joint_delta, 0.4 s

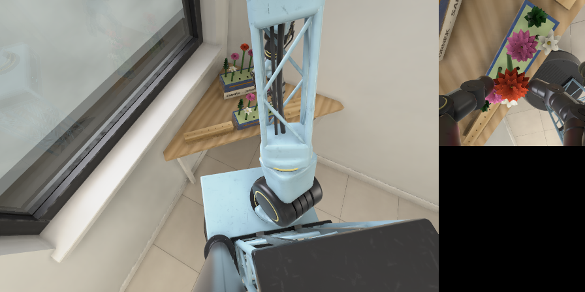R joints -23 27 -42 120 26 43 109, 583 -117 1014, -2 -1 -100, -82 -58 2, 46, tips 0 -36 176, 30 95 176, 0 34 178, -30 98 176. Torso joints 538. Camera 0 194 1667, 42 -7 -90, -16 -99 0

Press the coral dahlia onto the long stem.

R501502502501502497498485t500511497i500500500m500484496r500500500
